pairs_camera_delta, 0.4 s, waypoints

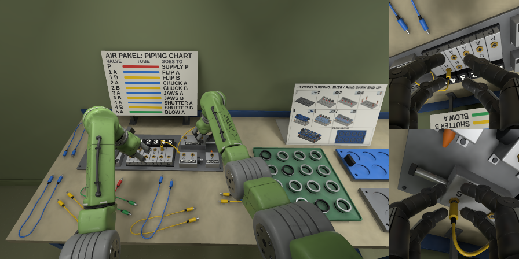R 42 36 899, -11 53 84, -88 34 -33, 17, tips 19 -17 147, 18 16 147, -18 16 146, -18 -17 146. L -213 90 726, 14 43 89, -91 -31 29, 23, tips 18 19 147, 18 -19 146, -18 -19 147, -18 19 147. Base. Head 0 46. Camera 745, 0 -70 -72

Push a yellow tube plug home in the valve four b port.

R: position x=+0 y=-3 z=-3 grip=+1 thumb thumb_x=+0 thumb_y=+1 thumb_z=+0 index index_x=+0 index_y=-1 index_z=+0 middle middle_x=+0 middle_y=+1 middle_z=+0 ring ring_x=+0 ring_y=+0 ring_z=+0 | L: position x=+0 y=+0 z=+0 thumb thumb_x=+0 thumb_y=-1 thumb_z=+0 index index_x=+0 index_y=+0 index_z=+0 middle middle_x=+0 middle_y=+0 middle_z=+0 ring ring_x=+0 ring_y=+0 ring_z=+0 | base forward=+0 left=+0 turn_left=+0.0
